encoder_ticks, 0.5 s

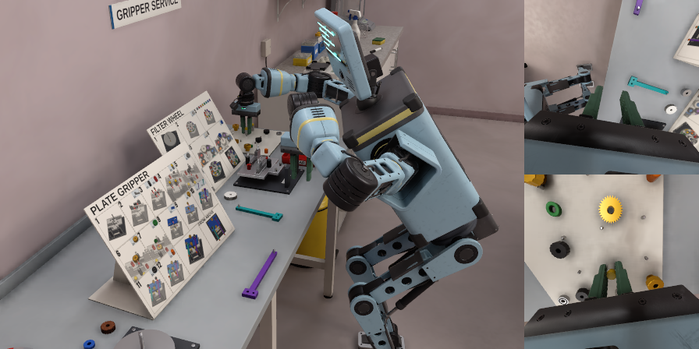R joints 130 54 -89 76 92 -95 -54, 601 -418 32, 0 1 -100, 97 -25 0, 15. L joints 157 64 -85 130 -57 106 -33, 350 270 172, -1 1 -100, 97 -24 -1, 32. Torso joints 275. Base. Camera 321 1596 828, 10 -89 -44, -99 -10 -1
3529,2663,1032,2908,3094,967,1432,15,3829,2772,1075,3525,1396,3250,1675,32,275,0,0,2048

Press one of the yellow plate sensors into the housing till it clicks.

3624,2638,1043,2919,3135,874,1476,0,3832,2772,1077,3523,1399,3252,1675,32,273,0,0,2048
